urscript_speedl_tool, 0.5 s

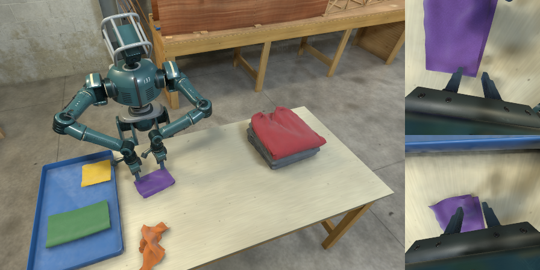R -358 1089 792, 3 100 -6, -52 7 85, 43. L -237 1089 868, 2 100 -8, -52 7 85, 43. Base. Camera 1938, 0 70 71, 100 0 0

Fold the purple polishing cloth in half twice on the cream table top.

speedl(in_tool([-0.002, 0.000, 0.015, 0.00, 0.00, 0.00]), a=5) # right
rq_move(155) # right
speedl(in_tool([0.002, 0.000, 0.015, 0.00, 0.00, 0.00]), a=5) # left
rq_move(155) # left
set_base([0.000, 0.000, 0.000])
